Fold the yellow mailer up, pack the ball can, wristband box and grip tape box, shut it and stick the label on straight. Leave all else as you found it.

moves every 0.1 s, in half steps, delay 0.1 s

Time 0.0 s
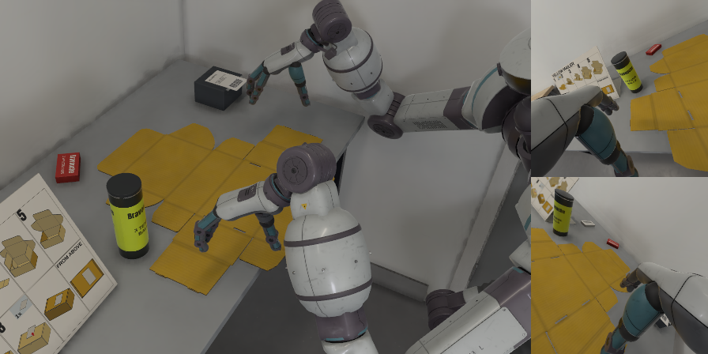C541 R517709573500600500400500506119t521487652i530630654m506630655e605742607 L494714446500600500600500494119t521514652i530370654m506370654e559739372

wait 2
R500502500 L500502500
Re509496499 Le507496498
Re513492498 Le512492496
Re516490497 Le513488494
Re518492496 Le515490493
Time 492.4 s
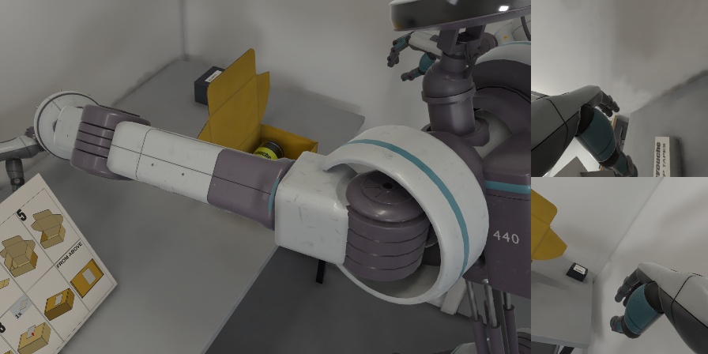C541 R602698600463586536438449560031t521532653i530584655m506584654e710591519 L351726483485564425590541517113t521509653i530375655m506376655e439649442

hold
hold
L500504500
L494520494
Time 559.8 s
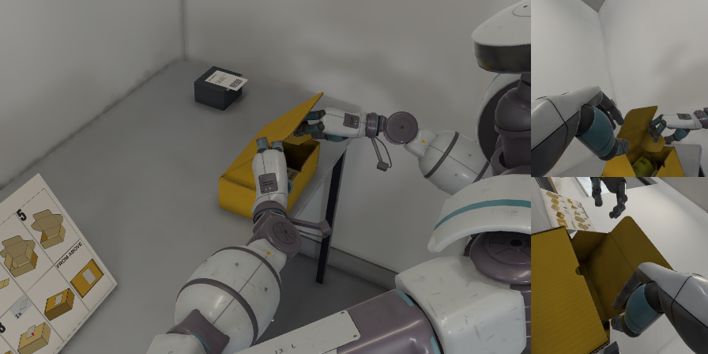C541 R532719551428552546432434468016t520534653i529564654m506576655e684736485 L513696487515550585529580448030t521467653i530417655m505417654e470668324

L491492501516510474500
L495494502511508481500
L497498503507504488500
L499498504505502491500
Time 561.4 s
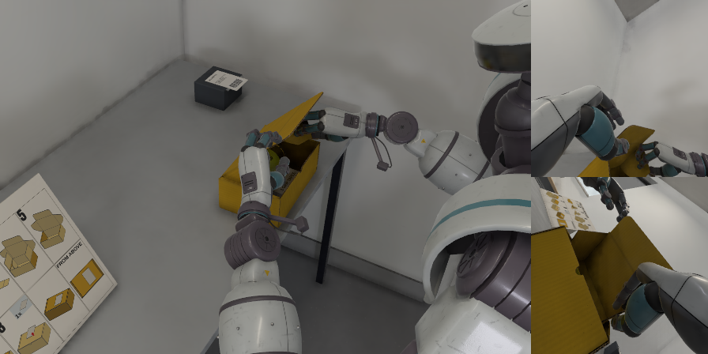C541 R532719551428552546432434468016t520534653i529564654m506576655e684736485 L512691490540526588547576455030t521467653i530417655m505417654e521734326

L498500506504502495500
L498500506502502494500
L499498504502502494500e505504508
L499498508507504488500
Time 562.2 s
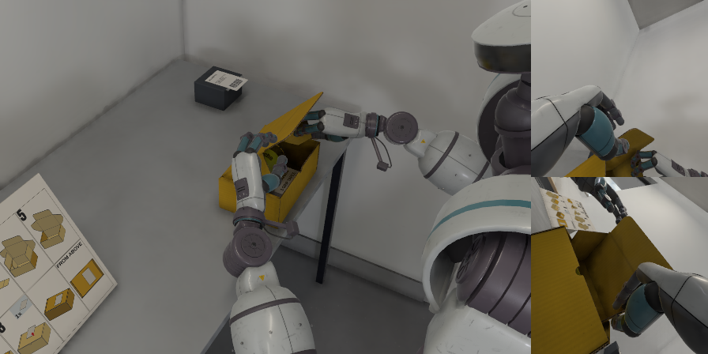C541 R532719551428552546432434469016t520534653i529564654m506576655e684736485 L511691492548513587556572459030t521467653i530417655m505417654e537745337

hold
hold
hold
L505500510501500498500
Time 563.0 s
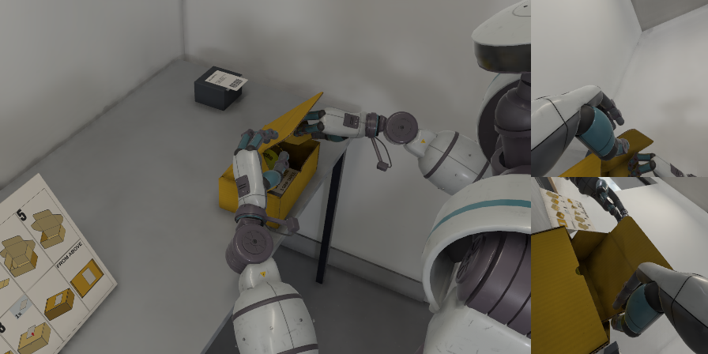C541 R532719551428552546432434468016t520534653i529564654m506576655e684736485 L512691496548510587558571459030t521467653i530417655m505417654e537746340

L507500522501502496500
L509500522501500496500
L509498522501500496500
L505498515
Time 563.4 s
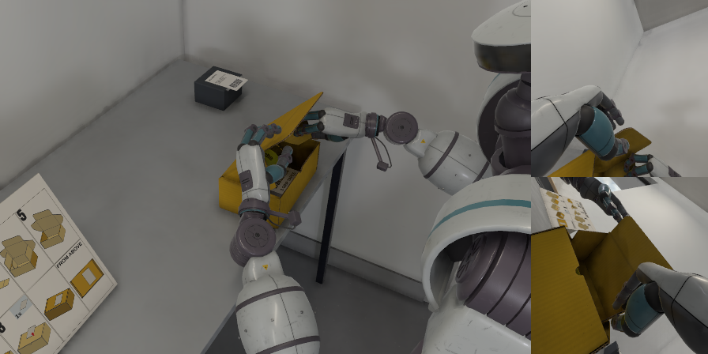C541 R532719551428552546432434468016t520534653i529564654m506576655e684736485 L514690500550508586560569459030t521467653i530417655m505417654e538746344

hold
hold
hold
hold
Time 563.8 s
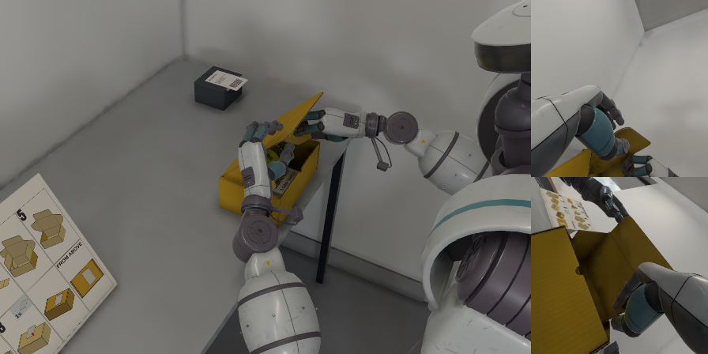C541 R532719551428552546432434468016t520534653i529564654m506576655e684736485 L515690502550507586560569460030t521467653i530417655m505417654e538747346

Lt500498500i500502500m500501500
Lt500495500i500505500m500505500
Lt500495500
Lt500495500i500505500m500505500
Lt500495500i500505500m500505500
Lt500496500i500505500m500505500
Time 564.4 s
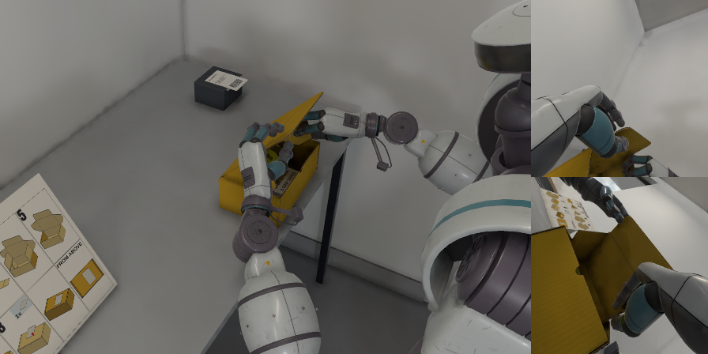C541 R532719551428552546432434468016t520534653i529564654m506576655e684736485 L515690502550507586560569460020t522462653i530422655m505421654e538747346

Lt500496500i500505500m500505500
Lt500495500i500505500m500505500
Li500505500m500505500
Lt500495500i500506500m500505500
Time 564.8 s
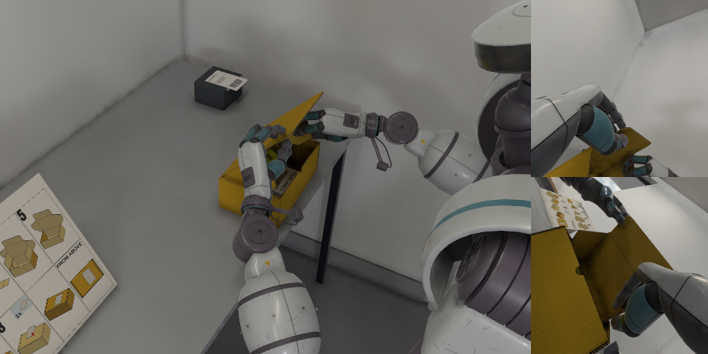C541 R532719551428552546432434468016t520534653i529564654m506576655e684736485 L515690502550507586560569460009t522457653i530428655m505428654e538747346

Lt500495500i500506500m500505500
Lt500495500m500505500
Lt500490496i499507497m501502498
Lt502476490i499515493m501506496
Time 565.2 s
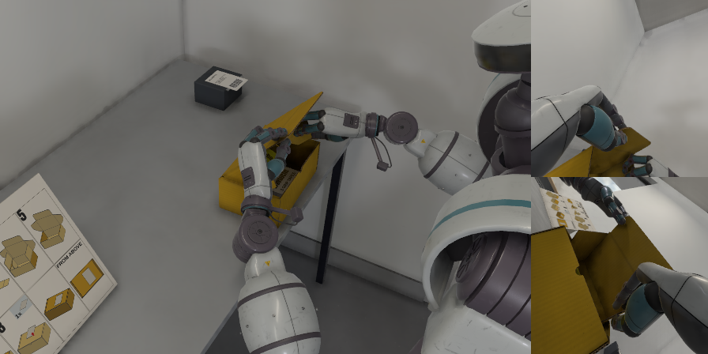C541 R532719551428552546432434468016t520534653i529564654m506576655e684736485 L515690502550507587560569460000t522454654i530433656m505433655e538747346

Lt504464482i499523488m501510494
Lt505464482i499524488m501511494
Lt505464482i499525487m501512494
hold
hold
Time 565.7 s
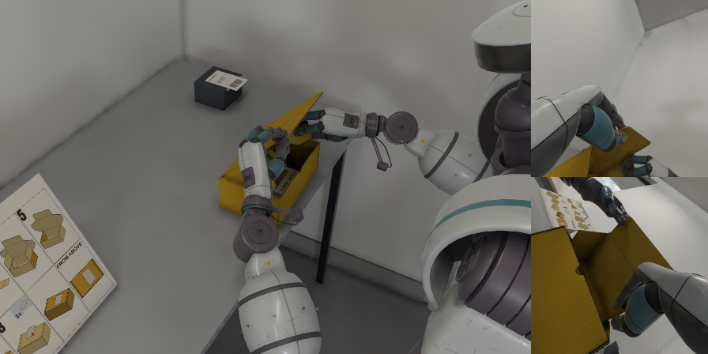C541 R532719551428552546432434468016t520534653i529564654m506576655e684736485 L515690502550507587560569460000t522451653i530434654m506434653e538747346

R504500506508492496500t501501500m500499500
R507498509515482493500t499500500m500499500
R510496512518478492500t500499500i500501500m500501500
R510492508516480491500
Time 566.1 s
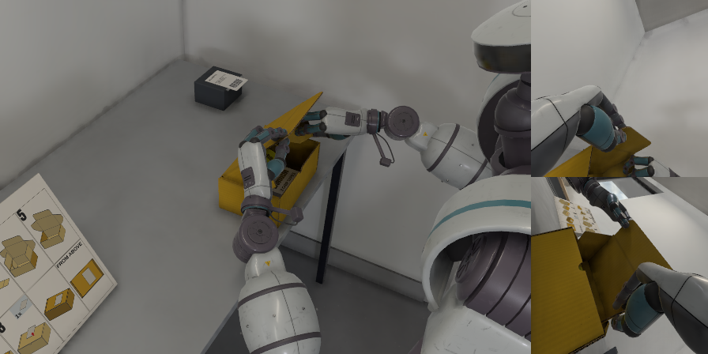C541 R533719552426551544432439458016t519533653i529564654m506576656e688731492 L515690502549507587560569460000t522451653i530434654m506434654e538747346

R509490503515482493500t501499500i500502500m500502500
R510492502513484492500t501499500i500502500m500502500
R513490500511486493500t501496500i500508501m500505500
R516486497508490496500t501494500i500515501m500507499
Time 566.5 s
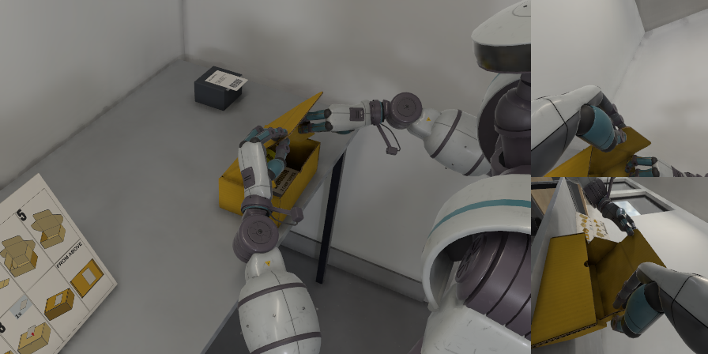C541 R535717553424551540436449443020t520532653i529566654m506578656e691725500 L515690502549507587560569460000t522451653i530434654m506433654e538747346

R522484493t501496500i500516500m500505499
R525480490t501499500
R526478488497502501500t501502500
R528478489496504501500t501503500i500502500
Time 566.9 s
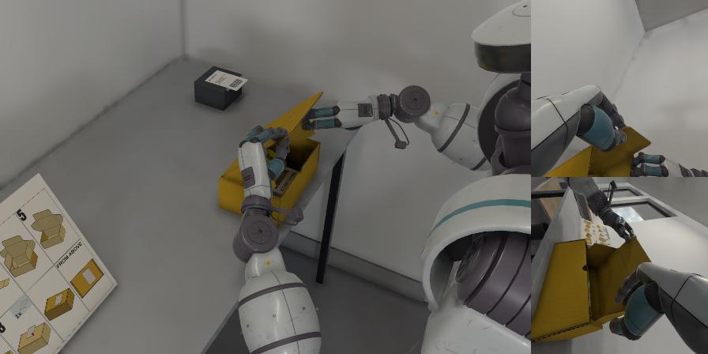C541 R540713551423551539437451440035t521528653i529582654m506584655e695722501 L515690502549507587560569460000t522451653i530434654m506433654e538747346

R529484498492508499500t500503500
R528490510487510495500t500503500
R530494528486508493500
R534494542486508493500t500501500
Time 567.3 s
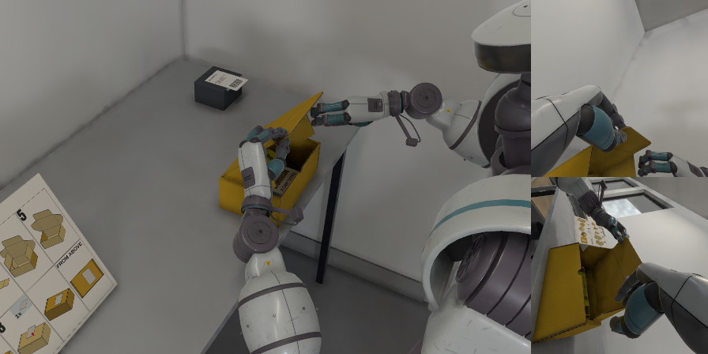C541 R546710552427555540433448448032t521531653i529584654m506584655e700719499 L515690502549507587560569460000t522451653i530434654m506433654e538747346

R532492548484510492500
R528490546483510489500
R522484546483510488500
R519482547483510488500
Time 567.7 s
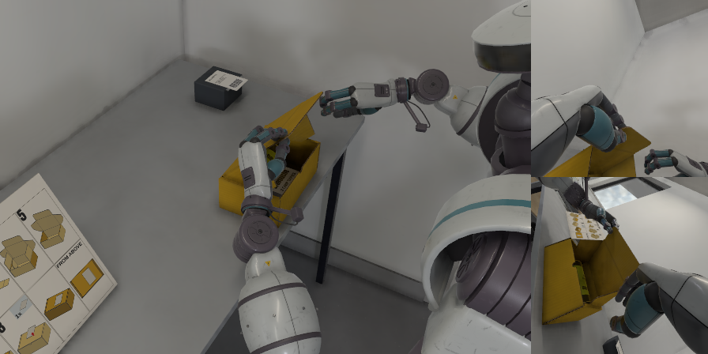C541 R553709561433565537426447459031t521532653i529584654m506584655e704712503 L515690502549507587560569460000t522451653i530434654m506433654e538747346

R517478547483510489500
R516474544483510489500
R509482527490508492500
hold
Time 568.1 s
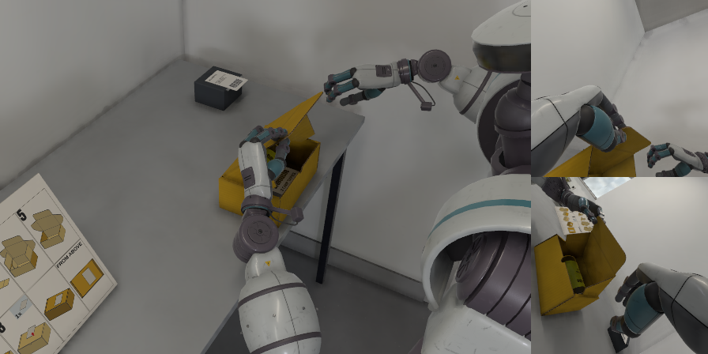C541 R557704571441574532419449471031t521532653i529584654m506584655e706704512 L515690502549507587560569460000t522451653i530434654m506434654e538747346

hold
R500500500500500500500
hold
L503502499502502505500
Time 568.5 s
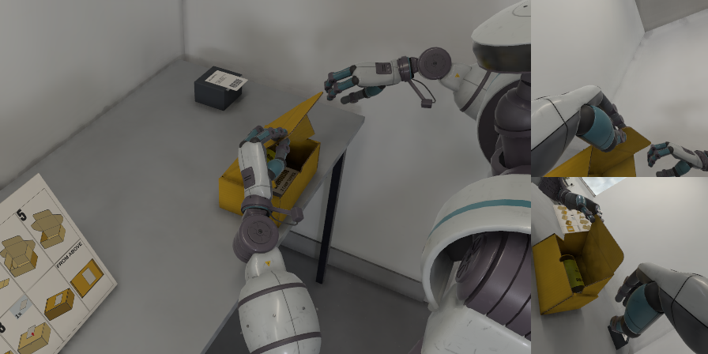C541 R557704571442575532419449472031t521532653i529584654m506584655e706702514 L515690502549507587560569460000t522451653i530434654m506433654e538747346

L505506498507502515500
L508510496511500523500
L510510495511500528500e536514524
L510510497511500528500e512504513
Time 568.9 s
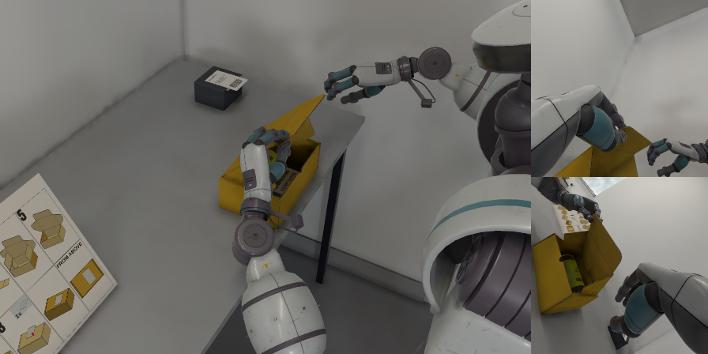C541 R557704571442575532419449472031t521532653i529584654m506584655e706702514 L516691501548508587552578464000t522451653i530434654m506434653e545750350

L505510498514502526500e501500509
L505512498514502526500e497498508
L507514498511500528500e490498505
L507512498511500528500i498527487m500509495e485496501
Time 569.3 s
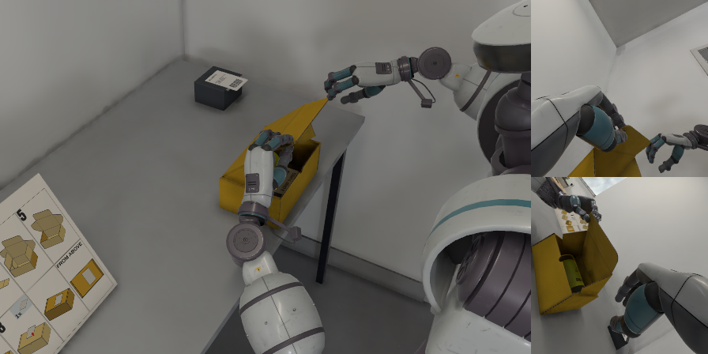C541 R557704571442575532419449472031t521532653i529584654m506584655e706702514 L518693501547508588535589473000t523451653i530433655m506435653e547750353

L505512498511502528500e480494501
R500500500 L504512499511502528500e475492499
L504514499511500528500m501507497e472492496
L504514499510500525500
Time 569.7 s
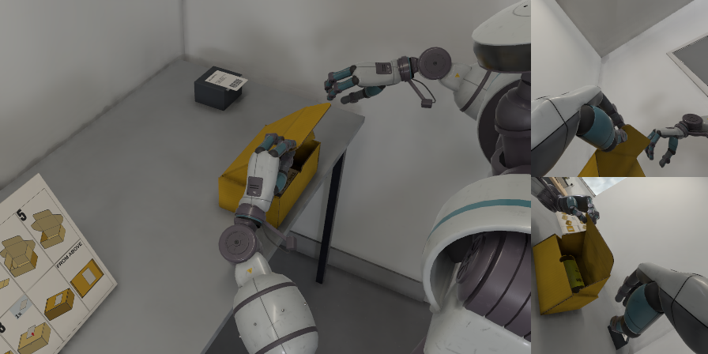C541 R557704571442575532419449472031t521532653i529584654m506584655e706702514 L519696500545509589517597481000t524451653i530432655m506437652e545749353

L504514499509500522500
L504514499509500522500
L502514501508502524500e482494504
L501514503508502524500i499529485m500504497e465488496
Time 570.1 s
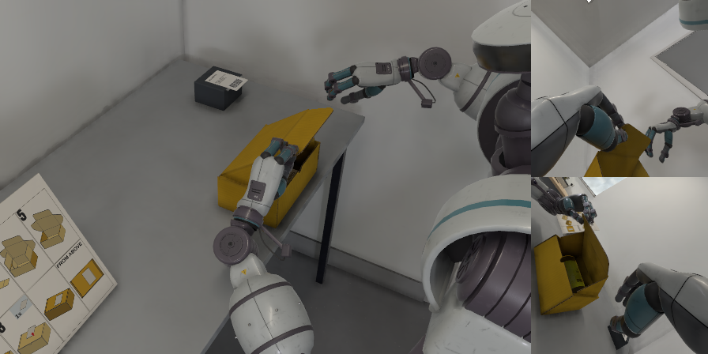C541 R557704571442575532419449472031t521532653i529584654m506584655e706702514 L520699500543510590502599488000t525451653i530432655m507439652e544749354

L500514500509500522500e465488496
L502516501509500522500t501464482m500502498
L502512501509500522500
L501510503510500525500
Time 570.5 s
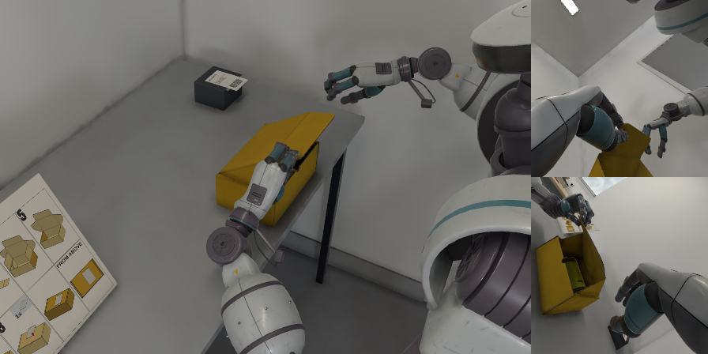C541 R557704571442575532419449472031t521532653i529584654m506584655e706702514 L520702499542510590487599496000t525451653i529431655m506439651e539748354

L501514503510500525500
L499514502509500522500t500464482i500530485m500501500
L500512500509500522500
L500512500508500524500
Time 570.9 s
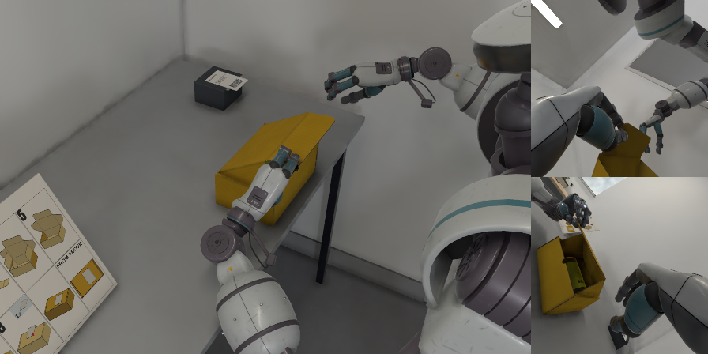C541 R557704571442575532419449472031t521532653i529584654m506584655e706702514 L521704500541509591471596503000t525451653i529431655m506439651e538747357

L499514502508500524500
L497512501509500522500e465486496
L497512501509500522500
L496514501508500524500e471486498
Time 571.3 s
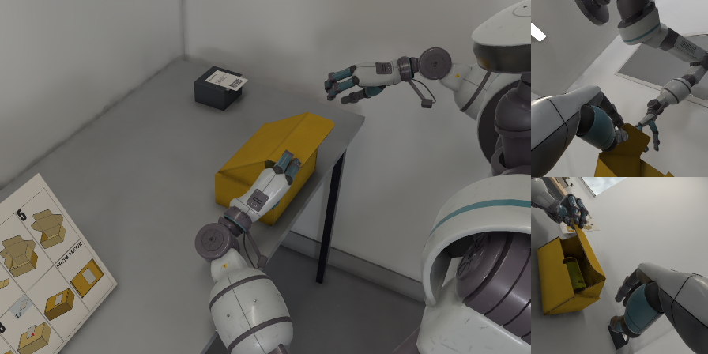C541 R557704571442575532419449472031t521532653i529584654m506584655e706702514 L520707500539509592457590510000t525451653i529431655m506439652e534746358

L497512501509500522500t499464482i499531485m500501500
L497512503509500522500
L497514503509500522500
L497508501508500520500
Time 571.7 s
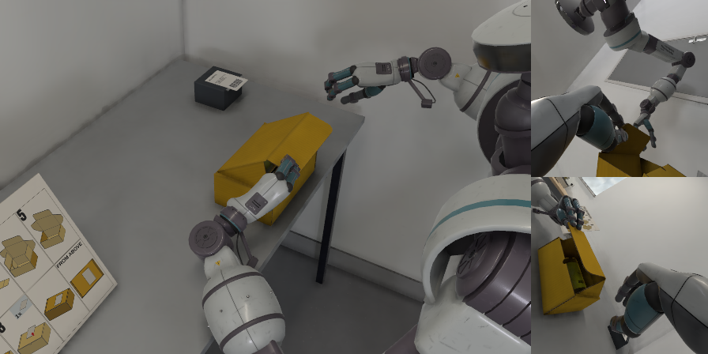C541 R557704571442575532419449472031t521532653i529584654m506584655e706702514 L520710500538508592444581516000t525451653i530432655m506439652e530744359

Lt498464482i498530485m500501500
hold
hold
hold
L499502502503498510500
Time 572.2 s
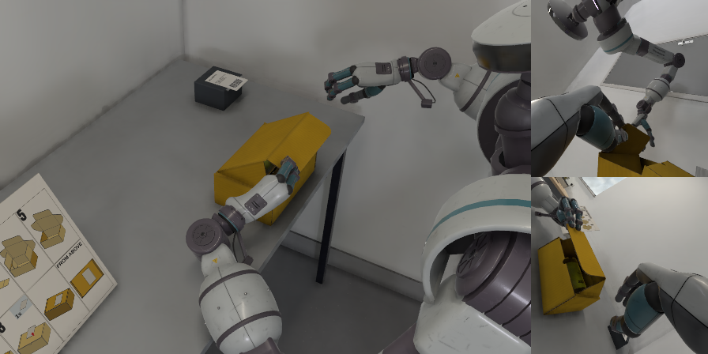C541 R557704571442575532419449472031t521532653i529584654m506584655e706702514 L520710500538508592439577519000t525451653i530432655m506438652e529743360

L497502501505498515500
L497502501507500515500t496464482
L497504503509500516500
L497502503508500518500
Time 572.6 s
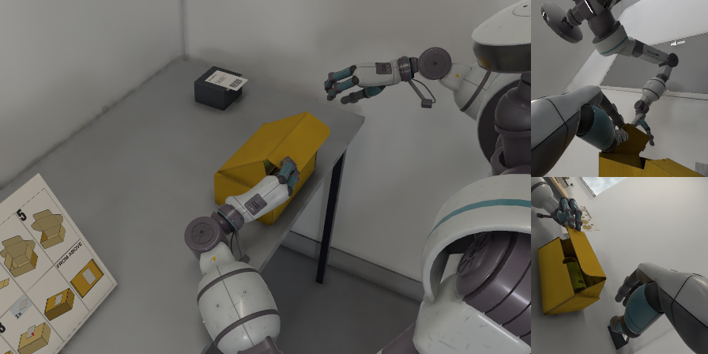C541 R557704571442575532419449472031t521532653i529584654m506584655e706702514 L519711500537507593434572521000t525451653i530432655m506438652e527743360

L497502503506500517500
L495502502506500517500
L495502502507498515500
L495502502507500515500
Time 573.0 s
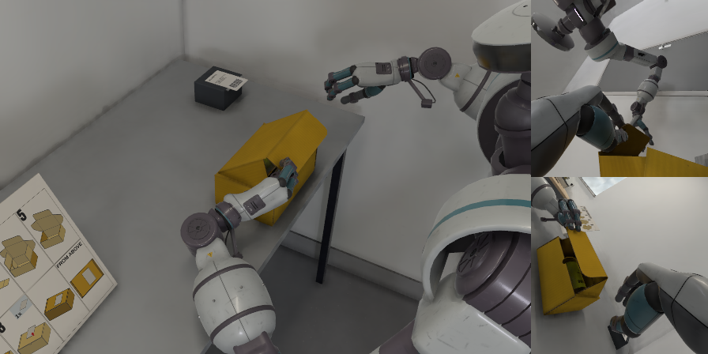C541 R557704571442575532419449472031t521532653i529584654m506584655e706702514 L518712501537505593427563525000t525451653i530432655m506438653e525742362

L496502501506500517500
L493502502506500517500t495464482m500500501
L493502502506500517500
L494500504509500516500
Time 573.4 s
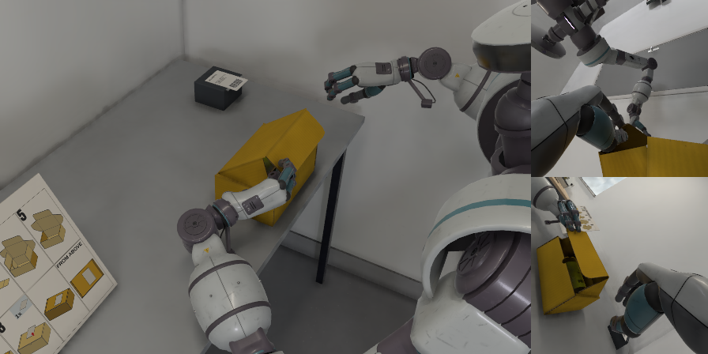C541 R557704571442575532419449472031t521532653i529584654m506584655e706702514 L517712501536504593421554528000t525451653i530432655m506438653e523740363

L494500504509498516500m500501498
L495502502506498517500
L495502502505500515500
L496500501505500510500
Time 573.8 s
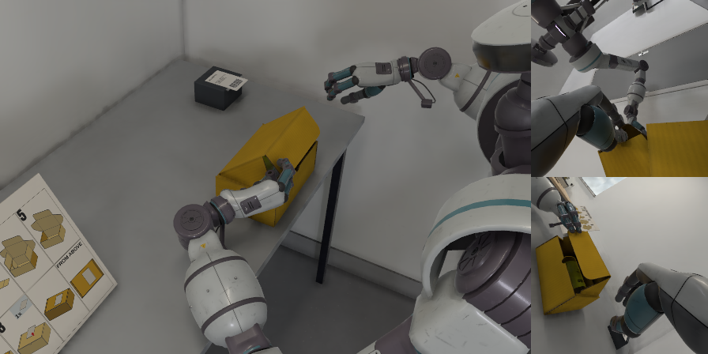C541 R557704571442575532419449472031t521532653i529584654m506584655e706702514 L516712502535502594415543531000t524451653i530432655m506437653e521739364

hold
Lt494464482i498531484m500500501
hold
hold
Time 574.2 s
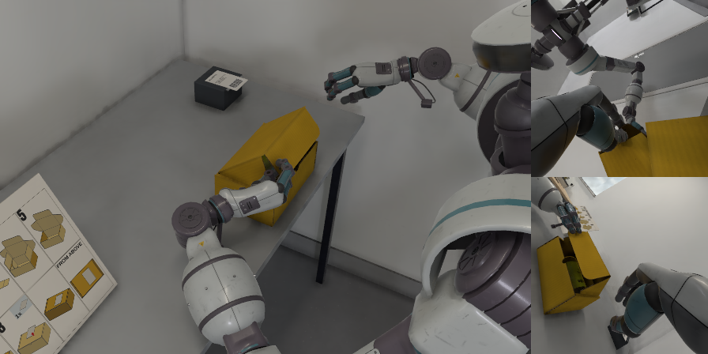C541 R557704571442575532419449472031t521532653i529584654m506584655e706702514 L515712502535502593414540532000t524451653i530432655m506437652e520739364

R498498499
R495494496499498504500
R489486494500498506500
R484478492499496508500e495500507 L500500500
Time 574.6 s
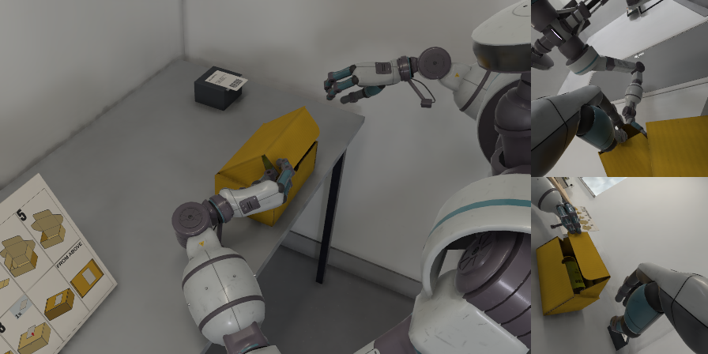C541 R556703571441574532419448471031t521532653i529584654m506584655e706703514 L515712502535502593414540532000t524451653i529432655m506437653e520739364

R477470487498496512500e495494513
R474466484496494516500e493496512
R470458483498494518500e491498514
R466450481497494520500e488496517
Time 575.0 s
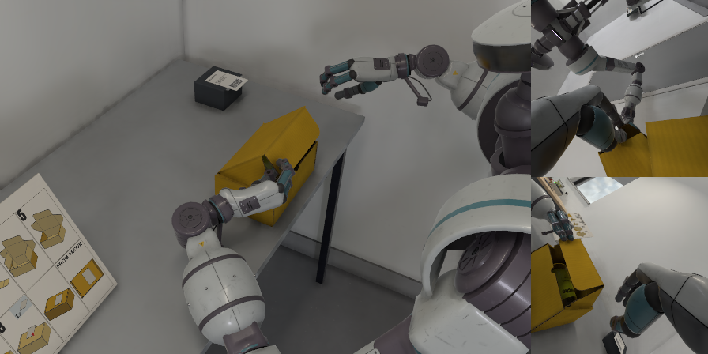C541 R551697568434569529425441470031t521532653i529584654m506584655e704702516 L515712502535502593414540532000t524451653i529432655m506437653e520739364

R464444481494494523500e487496519 Lt494465482
R464438481493496525500e487496519
R466434481492496527500e484498520
R466430483492496527500e481496523
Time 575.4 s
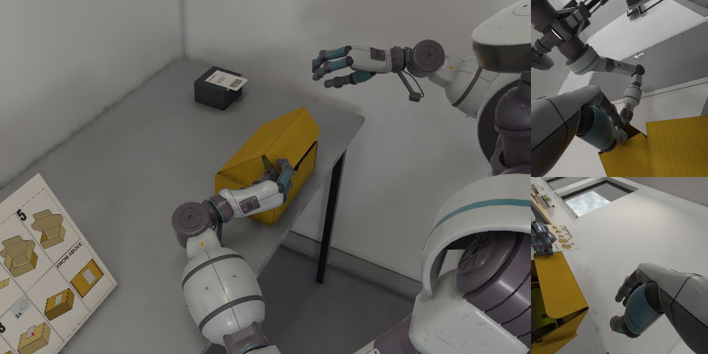C541 R544685564423559524436429470031t521532653i529584654m506584655e702700520 L515712502535502593414540532000t524451653i529432655m506437653e520739364

R466428488490498528500e480496525
R467426490486500527500e478496524
R470428494484502526500e478496524
R471430498482506525500e478492524 Lt493465482i499532483
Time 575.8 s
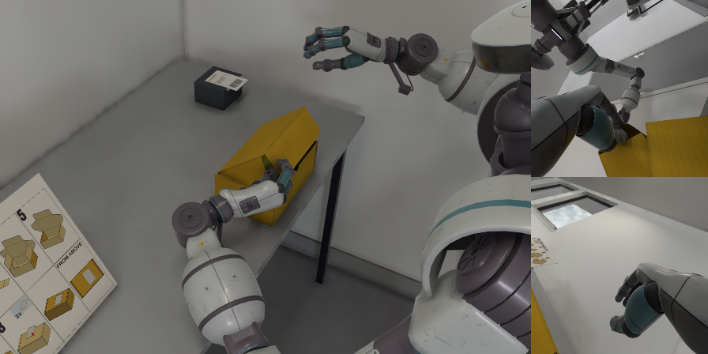C541 R536669561412545518452416475031t521532653i529584654m506584655e699698526 L515713502535502593414540532000t523451653i529432655m506437653e520739364

R473438505482508521500e478492526
R473442509479508518500e476492525
R474452512477510515500 Li499531484
R474462514477512511500
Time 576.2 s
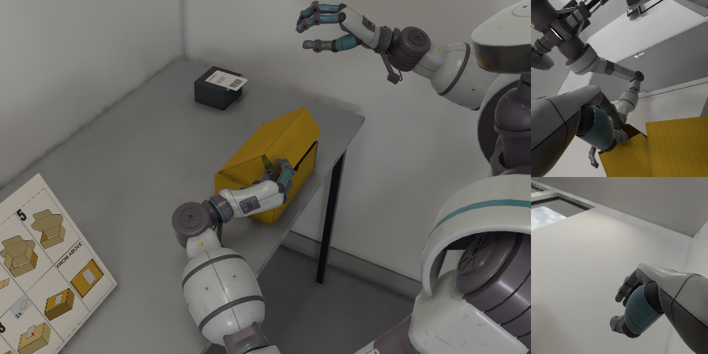C541 R530655562407533517465407490031t521532653i529584654m506584655e694694533 L515713502535502593414540532000t523451653i529432655m506437653e520739364

R473474516475512506500e479482529
R475484516475512499500e479482529
R475496516475512493500e480482527
R474508512474512489500e480478527
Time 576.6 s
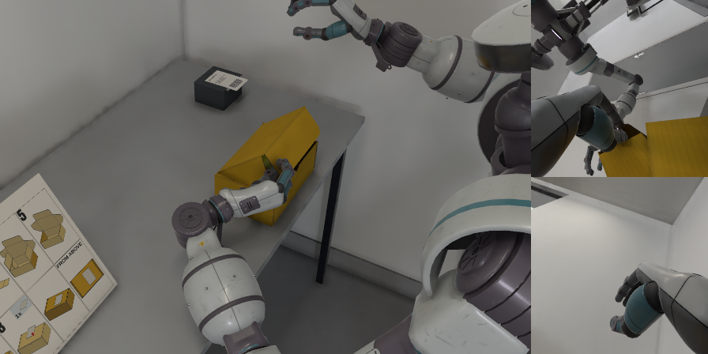C541 R524648565407533519469406511031t521532653i529584654m506584655e690690539 L515712502535502593414540532000t523451653i529432655m506437653e520739364

R476514508474510484500e480476525
R478526503475508480500e482476525 Lt492465482
R482532498477508477500e483474524
R486538493477506475500e483474524
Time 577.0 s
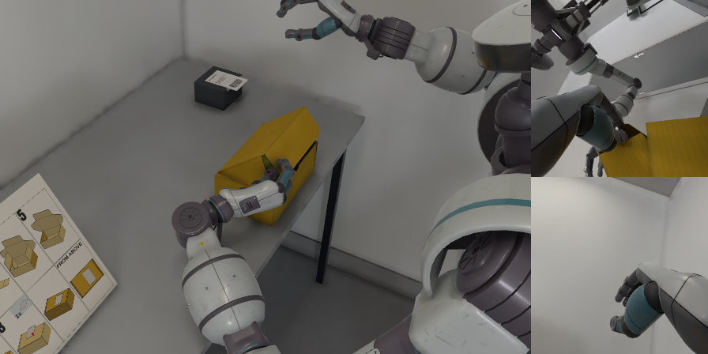C541 R519652567413546517460414531032t521532653i529584654m506584655e686685545 L515712502535502593414540532000t523451653i529432655m506437653e520739364

R490532488480502474500e483470524
R493536485481500470500e484472522
R497532480483498470500e484470520
R501536475485496471500e487470519
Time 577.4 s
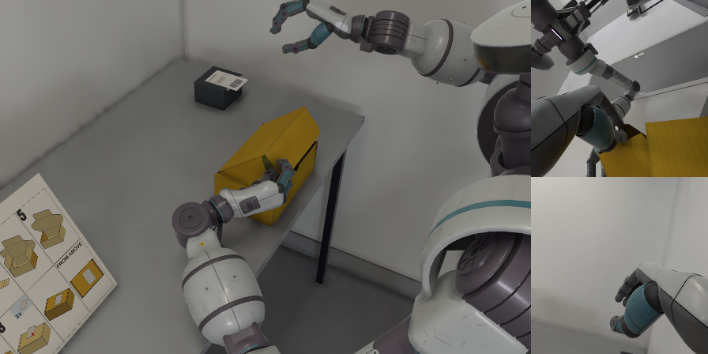C541 R517661565425565510445429545032t521532653i529584654m506584655e682679549 L515712502535502593414540532000t523451653i529432655m506437653e520739364

R505536470485494471500e489472519
R508532467487492472500e489472517
R512530466489490472500e490472516
R514526467489490472500e491474514
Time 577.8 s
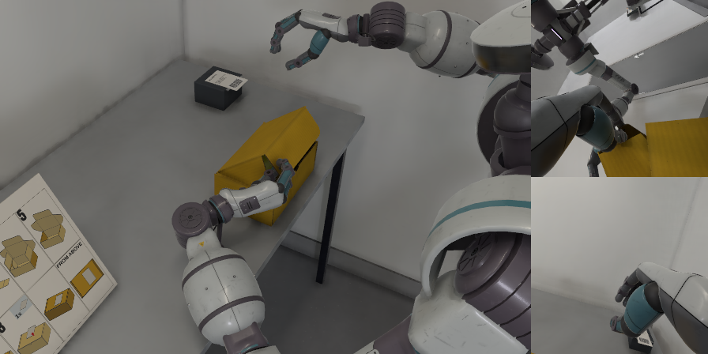C541 R518670558440580499430448549032t521532653i529584654m506584655e680674553 L515713502535502593414540532000t523451653i529432655m506437653e520739364

R516524468490490475500e491476512
R515518469491490478500e492476510
R515520469492490480500e495480509 Lt491465482
R516512474494490483500e495482509
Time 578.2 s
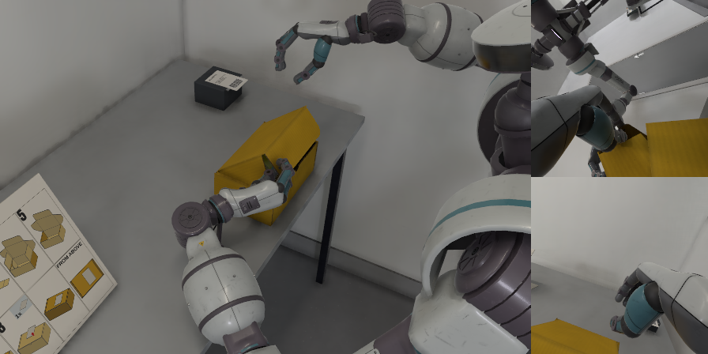C541 R522675551455589489419465547032t521532653i529584654m506584655e678670555 L515713502535502593414540532000t523451653i529432655m506437654e520739364

R515512478495492485500
R511506483495494490500e496488505
R509504488496496492500
R505504491498496495500
